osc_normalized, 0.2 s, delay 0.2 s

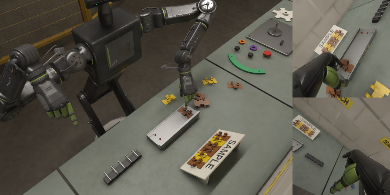R 296 -404 402, 0 0 -100, 100 0 0, 72, tips 15 -12 123, 15 106 124, 6 44 75, -10 40 66, -21 39 60. L 388 151 89, -1 0 -100, -88 48 1, 33, tips 15 -13 125, 15 -80 125, 6 -43 74, -10 -41 66, -21 -39 59. Base. Camera 872 -555 1066, -49 45 -75, 70 72 -3

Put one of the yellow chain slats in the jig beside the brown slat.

[0.003, 0.000, -0.001, 0.000, 0.000, 0.000, -0.50, 0.000, 0.000, 0.000, 0.000, 0.000, 0.000, 0.000, 0.000, 0.000, 0.000, 0.000, 0.000, 0.000, 0.000, 0.000, -0.114, 0.009, 0.000, -0.008, -0.006, -0.391, 0.25, 0.000, 0.000, 0.000, 0.000, 0.000, 0.000, 0.000, 0.000, 0.000, 0.000, 0.000, 0.000, 0.000, 0.000, 0.000, 0.000, 0.000, 0.000]
